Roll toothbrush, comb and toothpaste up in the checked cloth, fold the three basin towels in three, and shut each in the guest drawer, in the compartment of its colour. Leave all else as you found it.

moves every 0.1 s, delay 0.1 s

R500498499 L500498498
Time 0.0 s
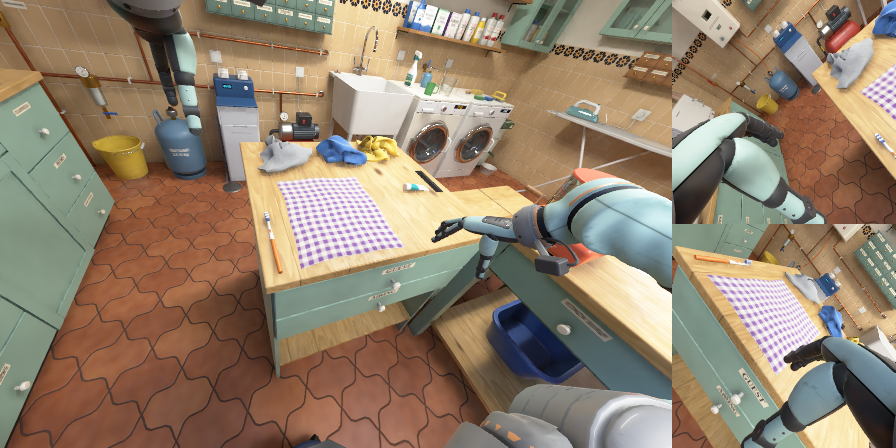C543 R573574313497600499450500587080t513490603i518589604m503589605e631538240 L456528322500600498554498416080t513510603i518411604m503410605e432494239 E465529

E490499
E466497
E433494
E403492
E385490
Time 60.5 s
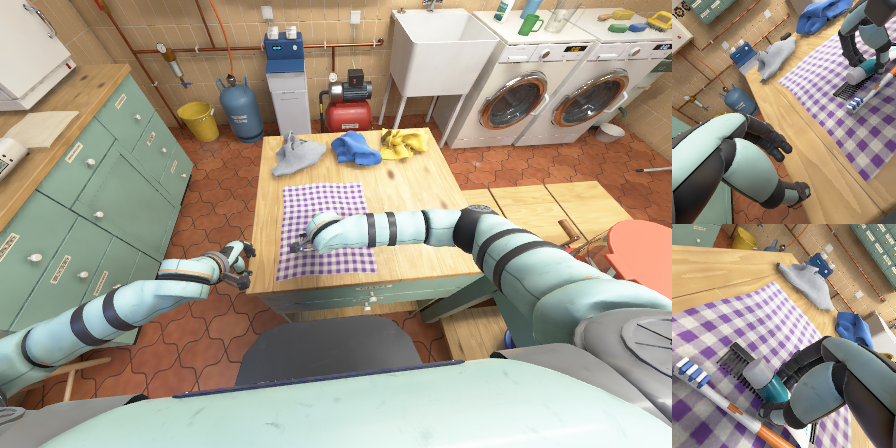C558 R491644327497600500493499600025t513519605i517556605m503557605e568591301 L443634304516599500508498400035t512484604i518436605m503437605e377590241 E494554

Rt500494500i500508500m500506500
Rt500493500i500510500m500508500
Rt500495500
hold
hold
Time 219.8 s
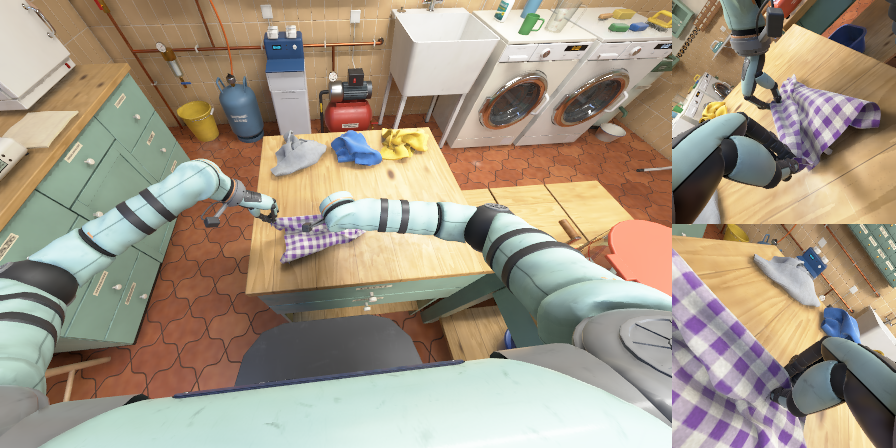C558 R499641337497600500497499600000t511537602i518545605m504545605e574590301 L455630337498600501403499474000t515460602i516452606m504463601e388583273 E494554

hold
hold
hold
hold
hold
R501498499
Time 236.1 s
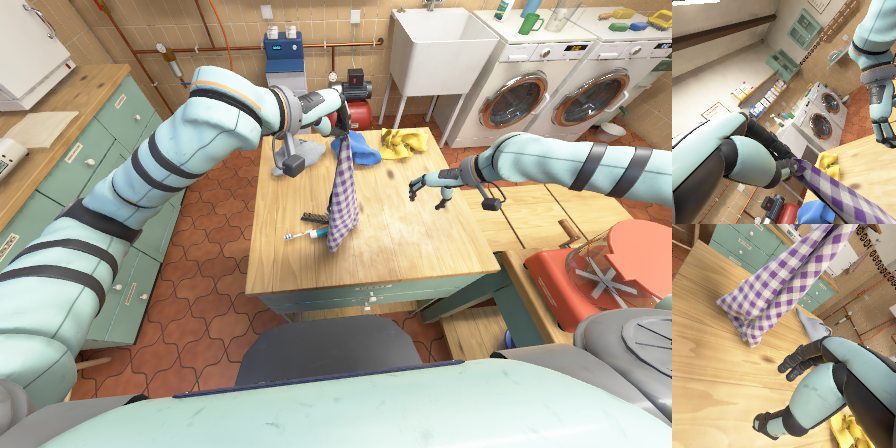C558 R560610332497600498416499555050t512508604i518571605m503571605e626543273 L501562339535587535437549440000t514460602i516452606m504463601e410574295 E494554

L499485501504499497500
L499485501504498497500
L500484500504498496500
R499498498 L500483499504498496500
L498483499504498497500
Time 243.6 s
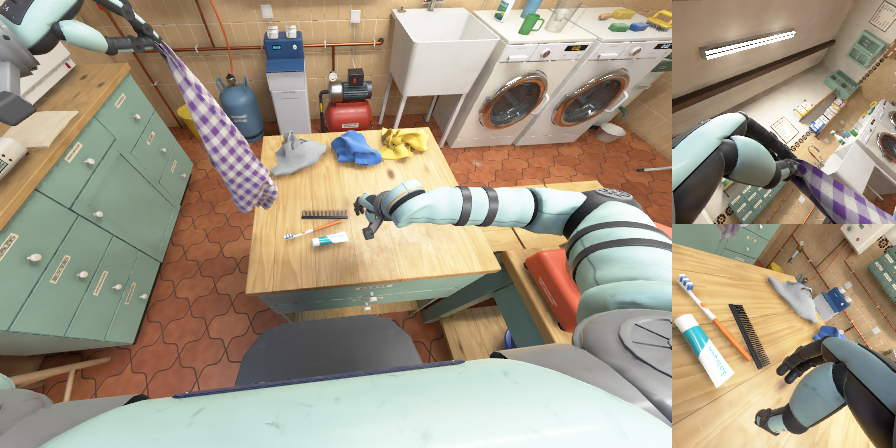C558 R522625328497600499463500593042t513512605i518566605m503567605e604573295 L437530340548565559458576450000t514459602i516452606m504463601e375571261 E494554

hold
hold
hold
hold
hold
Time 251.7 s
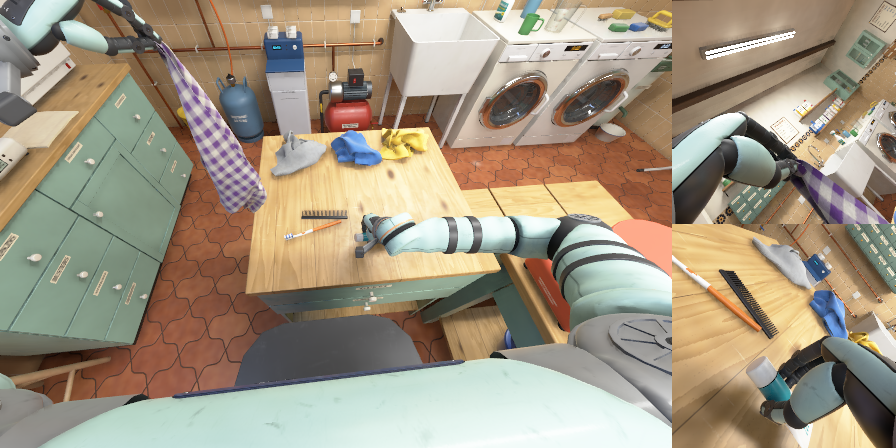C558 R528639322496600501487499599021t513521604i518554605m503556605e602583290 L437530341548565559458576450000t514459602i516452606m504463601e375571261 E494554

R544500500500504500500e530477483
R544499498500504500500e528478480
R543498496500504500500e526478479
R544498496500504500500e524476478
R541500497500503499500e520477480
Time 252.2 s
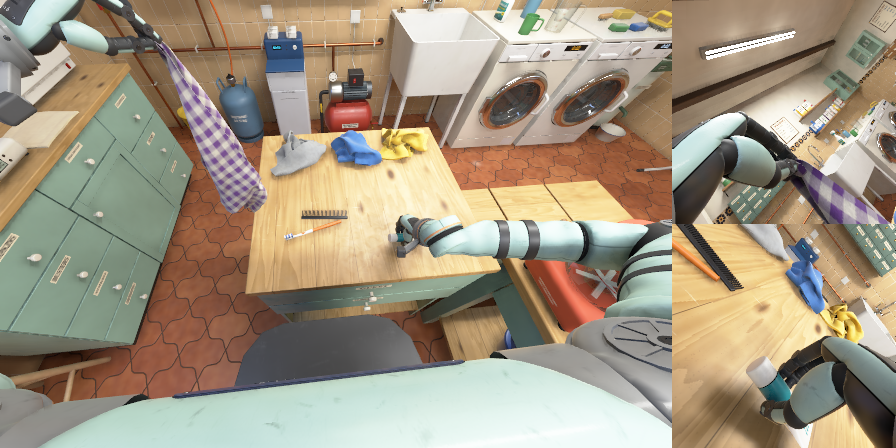C558 R551639321496600501495499600021t513521604i518554605m503556605e619571279 L437530341548565559458576450000t514459602i516452606m504463601e374571261 E494554

R525504498
R508509499
R501511501
R500510501
R500507500
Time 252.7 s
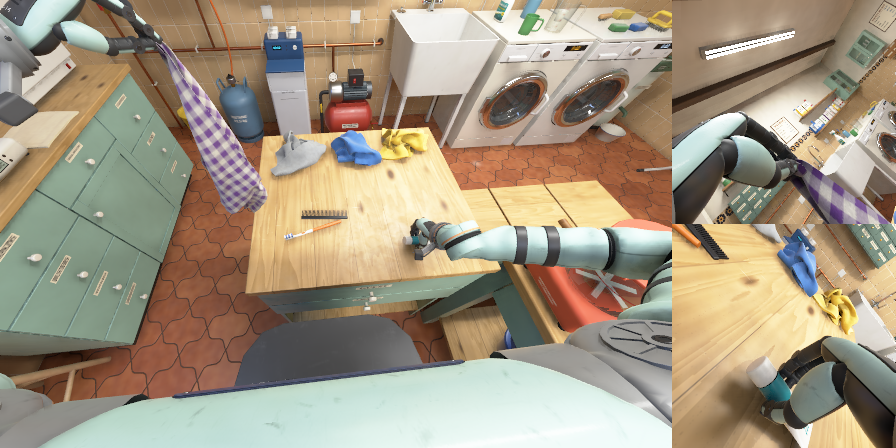C558 R560644321497600501496499600021t513521604i518554605m503556605e623567273 L437530341548565559458576450000t514459602i516452606m504463601e375571262 E494554

R500504499
R500502499
R500502500
hold
hold
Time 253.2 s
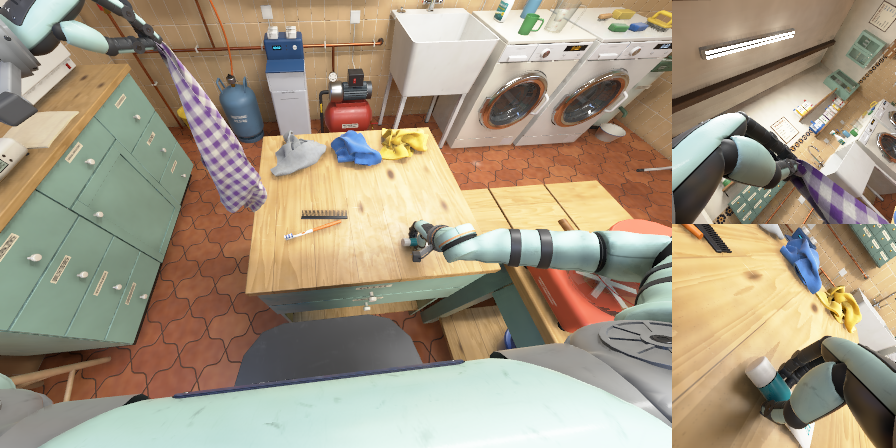C558 R560647321497600501496499600021t513521604i518554605m503556605e623569273 L437530341548565559458576450000t514459602i516452606m504463601e374571262 E494554

hold
R501499499
hold
Rt500508499i500495499m500497499
Rt500503500i500498500m500499500
Rt500499500i500501500m500501500
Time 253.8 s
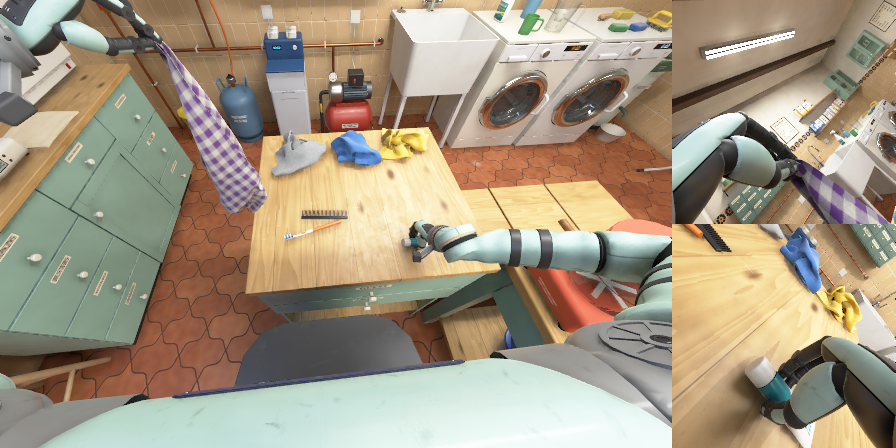C558 R561647321497600501496499600021t513521604i518554605m503556605e623569273 L437530341548565559458576450000t514459602i516452606m504463601e374571262 E494554

Rt500499500
Rt500498500i500502500m500502500
Rt500498500i500503500m500503500
Rt500495500i500507500m500507500
Rt500492500i500510500m500509500
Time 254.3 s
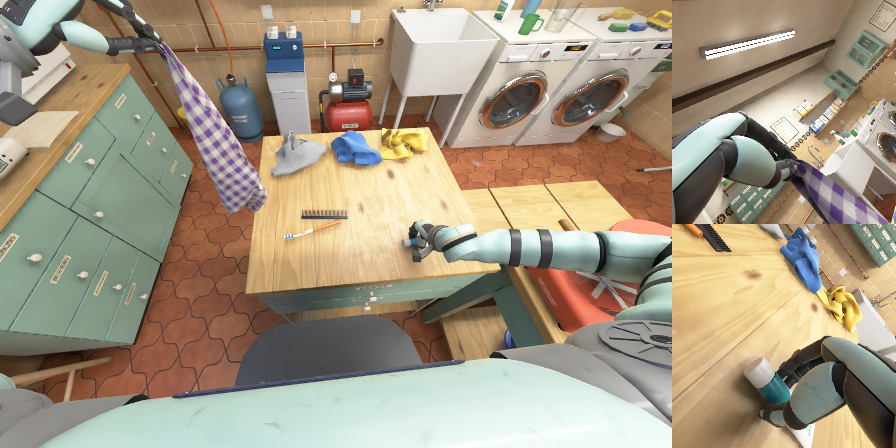C558 R561647321497600501496499600027t512518605i518557605m503558606e623569273 L437530341548565559458576450000t514459602i516452606m504463601e374571262 E494554

Rt500494500
hold
hold
hold
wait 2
R500491500
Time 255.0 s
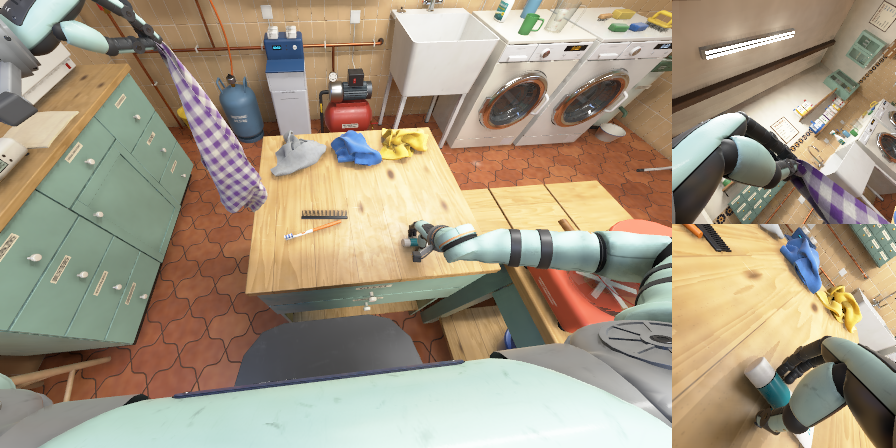C558 R561647321497600501496499600042t512512605i518566605m503567606e623569273 L437530341548565559458576450000t514459602i516452606m504463601e374571262 E494554

R500482500
R500479500
R500481499
R500488499
hold
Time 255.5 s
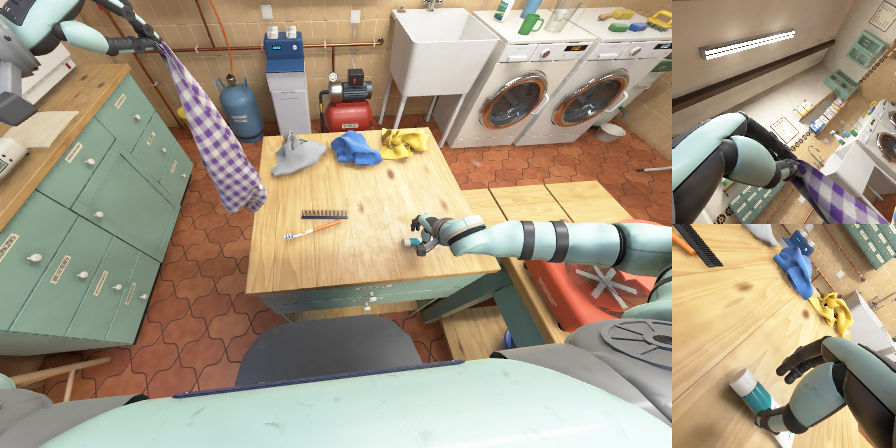C558 R561639322497600501496499600042t512512605i518566605m503567606e624564273 L437530341548565559458576450000t514459602i516452606m504463601e374571262 E494554

hold
R500499499
R497499499t500501500m500499500
R482498502500499500500
R466496505500497501500t500503500i500499500
R460497506500496500500t500502500m500498500e478517525
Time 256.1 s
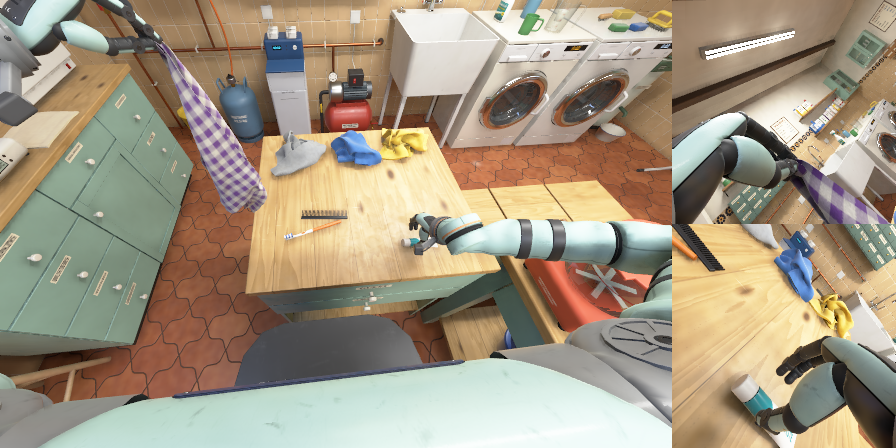C558 R557638322497600501496499600041t512512605i518566605m503566606e622566275 L437530341548565559458576450000t514459602i516452606m504463601e374571262 E494554

R459497506500496500500t500502500i500498500
R461497505500496500500t500505499i500497499m500497499
R462498503500496500500t500502500i500497500
R461498503500495500500t500504500
R460498504500495501500t500501500m500498500
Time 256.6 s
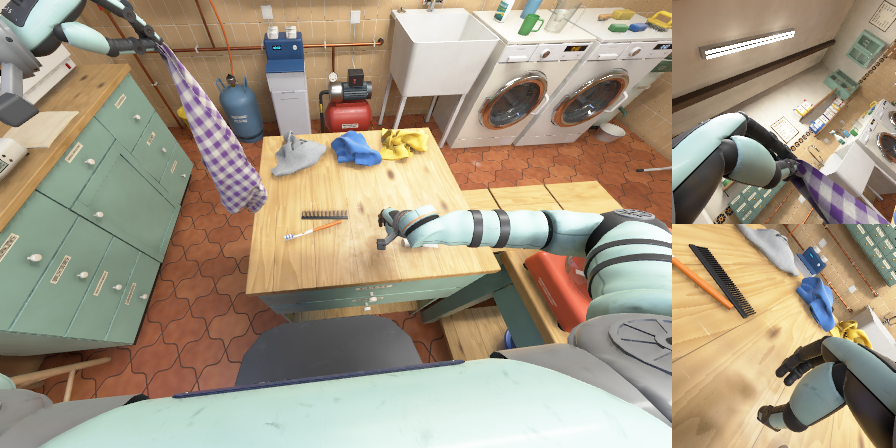C558 R536638326497600500488500599034t513516604i518563605m503563605e609576287 L437530341548565559458576450000t514459602i516452606m504463601e375571261 E494554

R459498505501496501500t500503499i500498499m500499500e467512520
R459497505501496500500t501507499i500495499m500497500e466509520
R459497505500496500500t500501500i500499500m500501500e465508517
R459497505500496501500t500503500i500498500m500499500e465507514
R459497506501496501500t500498501i500500501m500499501e464505513
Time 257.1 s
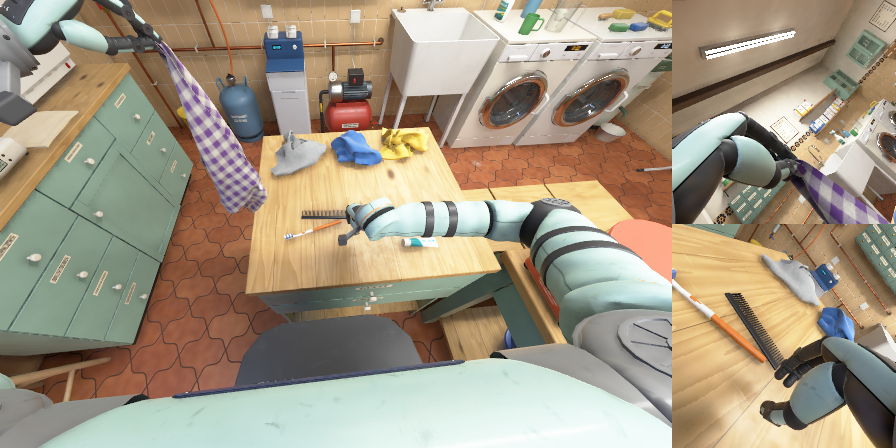C558 R513637330497600500480500598026t513521604i518559605m503561605e591582298 L437530341548565559458576450000t514459602i516452606m504463601e375571261 E494554

R460496507501496500500t500502500i500499500m500499500
R461496505500496500500t500499500m500499500
R464498502500496501500m500498500
R478506500
R493514499
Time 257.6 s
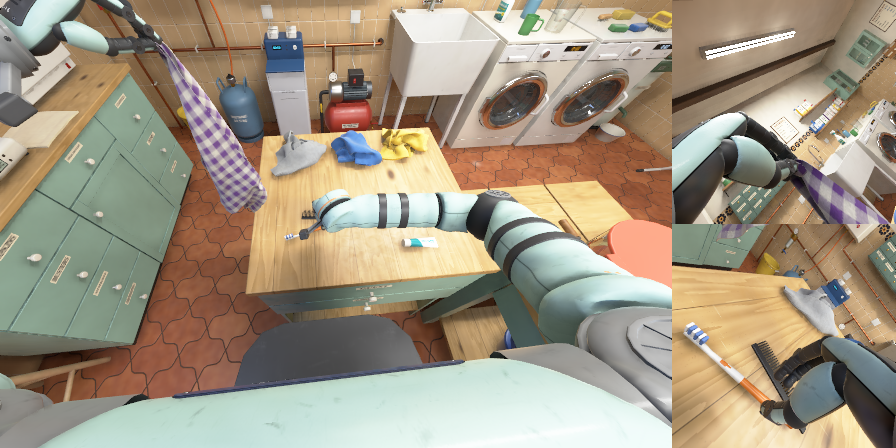C558 R491637333497600499472500596026t513521604i518559605m503560605e571585304 L437530341548565559458576450000t514459602i516452606m504463601e375571261 E494554

R501518498
R503517498
R502512499
R501508499
R500505499e498499501
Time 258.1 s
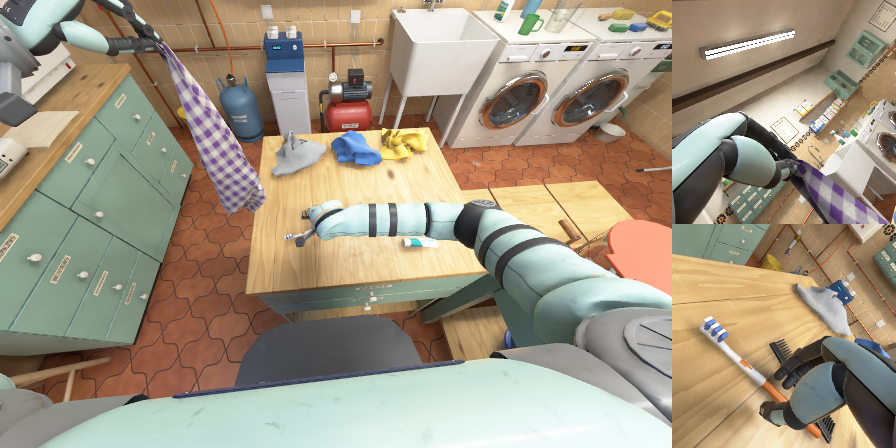C558 R489646333497600500472499596026t513520604i518559605m503559605e569589302 L438530340548565559458576450000t514459602i516452606m504463601e375571261 E494554

R501504500
R502502500
hold
hold
hold
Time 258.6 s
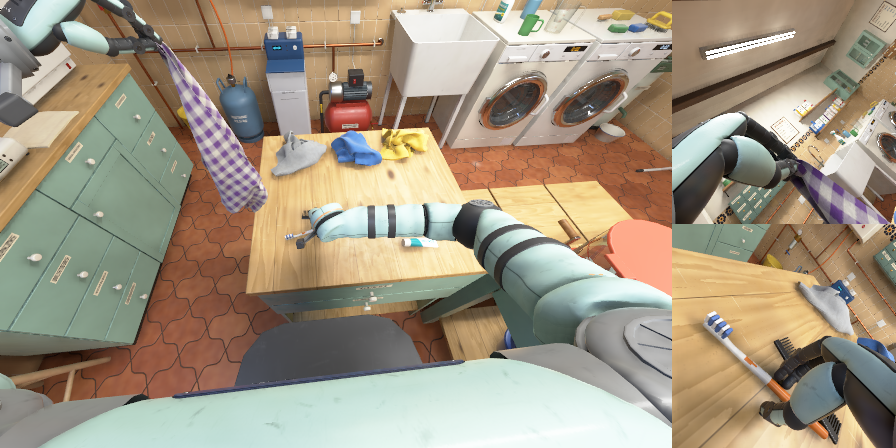C558 R489647334497600500472499596026t513520604i518559605m503558605e568589303 L438530341548565559458576450000t514459602i516452606m504463601e375571262 E494554

hold
Rt499502500i500498500m500497500
Rt500504500i500496500m500495500
hold
Ri500496500m500495500
Rt499504500i500496500m500495500
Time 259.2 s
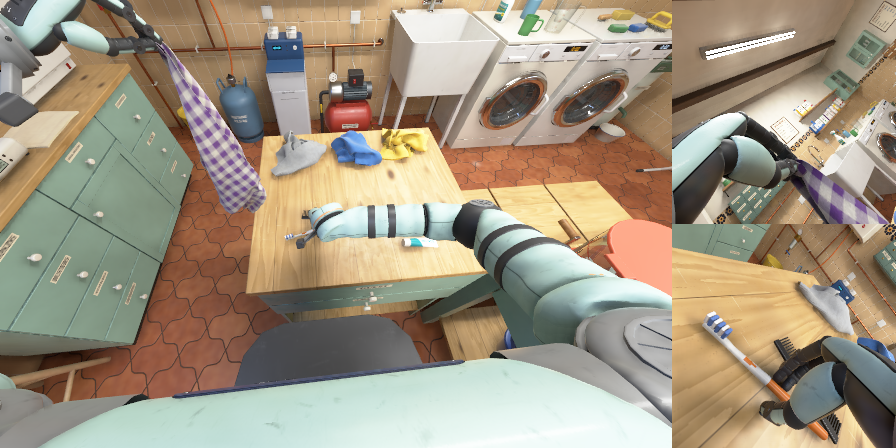C558 R489647334497600500472499596022t513521604i518556605m503555605e568589303 L438530341548565559458576450000t514459602i516452606m504463601e375571262 E494554

Rt499505500i500496500m500495500
Ri500496500m500495500
Rt499506500i500496500m500495500
Rt500507499i500496500m500495500
Rt500508499i500496500m500495500
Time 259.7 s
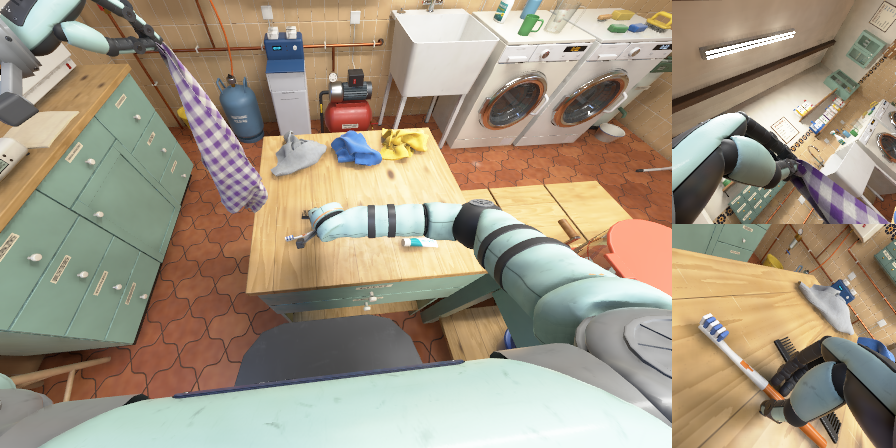C558 R489647334497600499472500596015t513522605i518550605m503548605e568589303 L437530341548565559458576450000t514459602i516452606m504463601e375571262 E494554

Rt500509499i500496500m500495500
R501501501i500496500
R501498501t499503499i500495500m500500499
R501495501t500506499i500498500m500498499
R501492500t500509497i499497498m501496498
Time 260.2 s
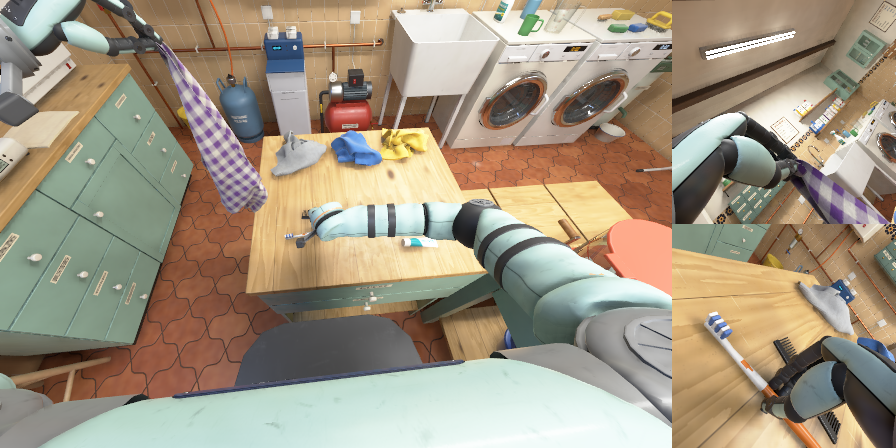C558 R489647334497600499472500596008t513524605i518546606m503544606e568589303 L437530341548565559458576450000t514459602i516452606m504463601e375571262 E494554

R503490499t501514496i499495497m501494497
R510487500t501515496i499494497
R517485501t501513496m500494497
R520486501i500493497
R523487502
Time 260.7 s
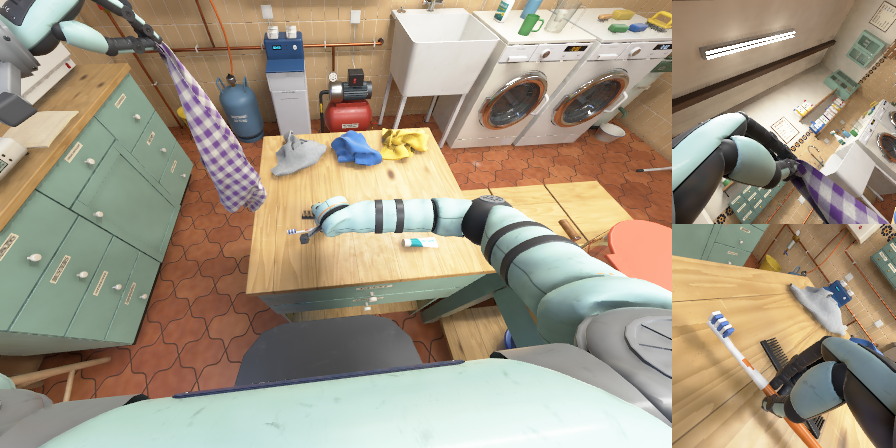C558 R493642334496600500472499596006t514526605i517546605m504544606e573586303 L438530340548565559458576450000t514459602i516452606m504463601e375571261 E494554

R531491503500502500500
R539496502500504500500e532491494
R542499501500505500500e532491492
R541500500500505499500e531492489
R541501502500504499500e530491488
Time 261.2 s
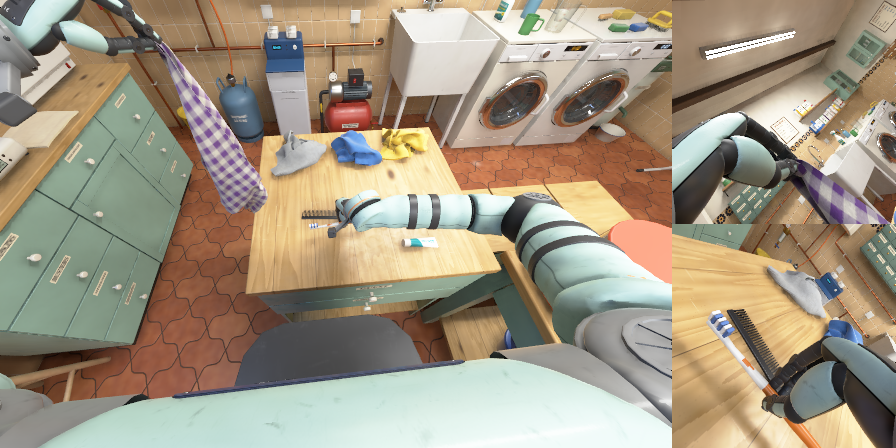C558 R510638335496600500477499597006t514526605i518545605m503544606e589582300 L437530340548565559458576450000t514459602i516452606m504463601e375571261 E494554

R541500505500504500500e529489488
R540500504499505500500
R540499503500505500500
R541498502500505500500
R542497501500505500500
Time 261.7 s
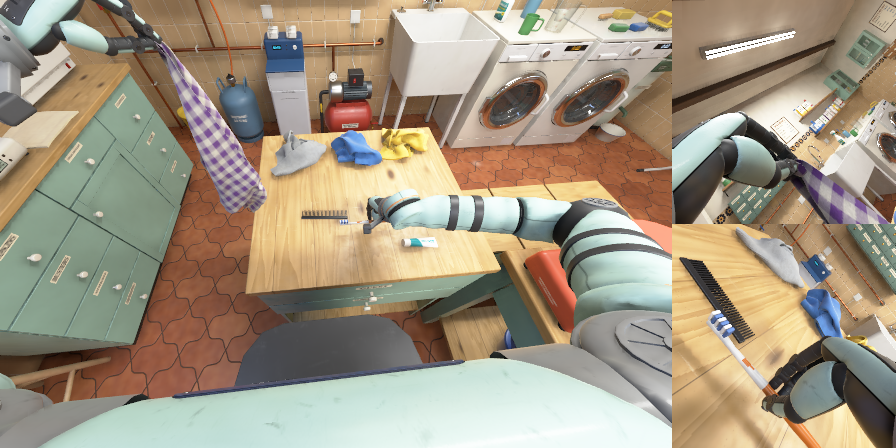C558 R532639337497600501485499599006t514526605i518545605m503544606e605576292 L437530341548565559458576450000t514459602i516452606m504463601e375571261 E494554

R541498501500505500500
R540499502500505500500e520483486
R540499503500505499500
R536500503500504499500
R521506501t499513496
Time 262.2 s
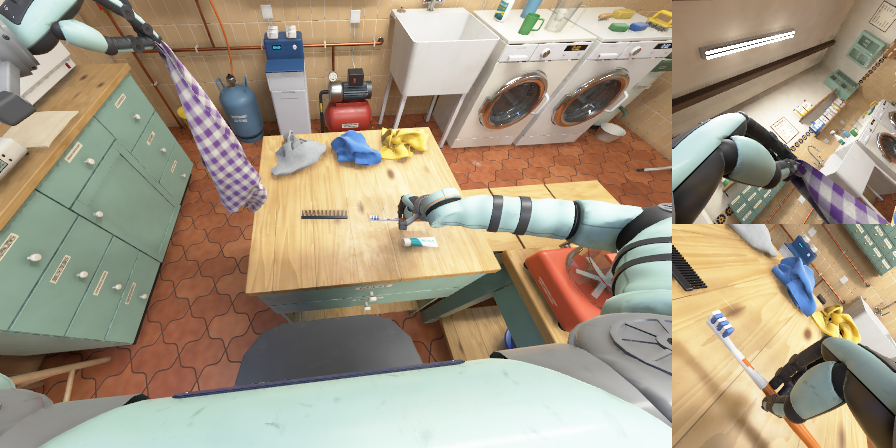C558 R555638338497600501495499600006t514526605i518545605m503544606e617567283 L437530341548565559458576450000t514459602i516452606m504463601e374571261 E494554

R507512499
R501514499
R500513499
R500509499
R500505499
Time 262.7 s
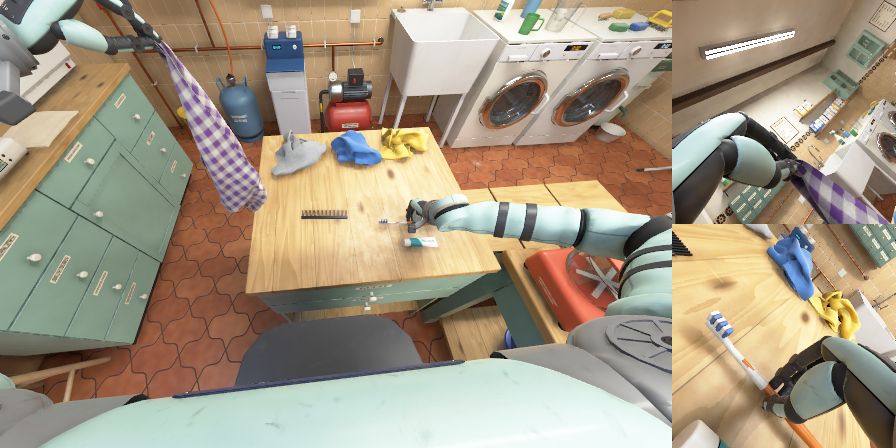C558 R561645338497600501497499600006t513526605i518545605m503544606e618569280 L437530341548565559458576450000t514459602i516452606m504463601e374571261 E494554

R500503499
R500502499
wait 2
Rt500512497i499494498
Rt500506499i499497499m500497499
Rt500499500i500501500m500501500
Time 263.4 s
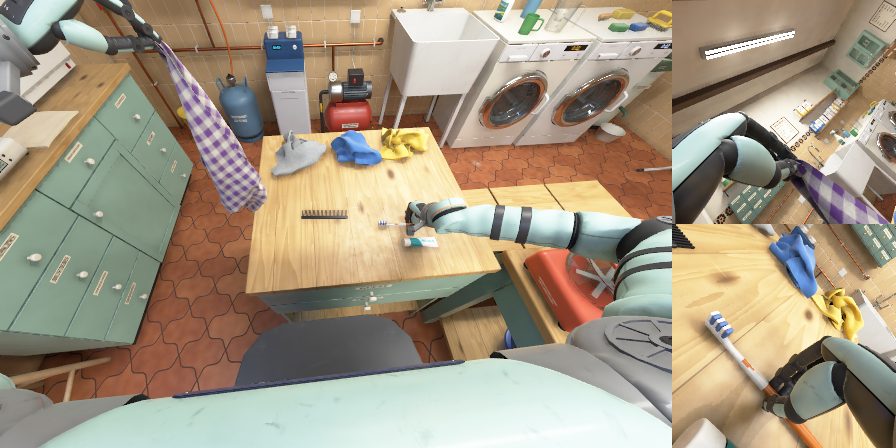C558 R560647338497600501496499600006t513526605i518545605m503544606e618571280 L437530341548565559458576450000t514459602i516452606m504463601e375571262 E494554

hold
Rt500498500i501502500m500502500
Rt500498500i500502500m500502500
Rt500496500i500503500m500504500
Rt500490500i500510500m500514500
Rt500489499i500510500m500517499
